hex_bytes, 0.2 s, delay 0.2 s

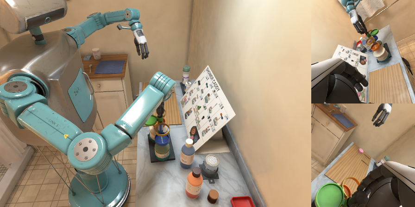R 3 520 570, -1 100 -1, 7 1 100, 26, tips 15 26 124, 21 66 125, 4 67 125. L -95 466 987, 0 100 0, -54 -1 84, 37, tips 15 -21 125, 21 -73 126, 4 -73 126. Base. Camera 787, -2 65 76, 100 3 0

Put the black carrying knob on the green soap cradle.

800800800800808D04E2C8008008008008008008008008008008008008008008009C8800800800800800800800800800800800800
